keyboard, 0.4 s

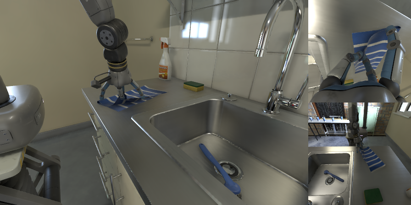R -119 192 527, -3 93 36, -8 -36 93, 0, tips 0 2 122, 76 0 121, 0 10 126, -76 0 122. Camera 1150, 0 38 93, 100 0 0

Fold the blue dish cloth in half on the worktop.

> a12 f21 s12 i5 e3
